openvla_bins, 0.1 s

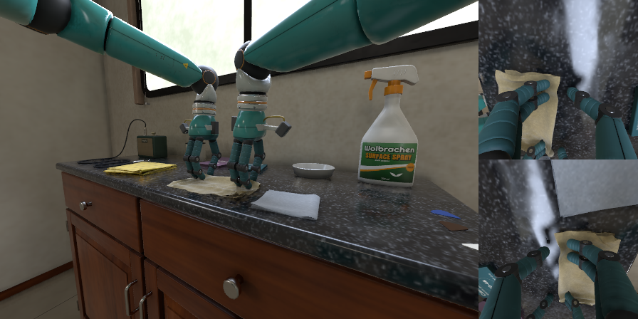R 22 41 417, -3 96 29, -54 23 -81, 26, tips 0 -22 146, 12 21 147, -12 21 147. L -92 34 499, -2 99 12, 54 -9 84, 26, tips 0 22 146, 12 -21 147, -12 -21 147. Head 33 8. Camera 940, 0 -99 -14

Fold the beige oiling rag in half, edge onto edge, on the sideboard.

128 128 129 129 128 128 52 128 128 128 128 128 128 128 128 128 128 128 129 128 128 128 54 128 128 128 128 128 128 128 128 128 128 128
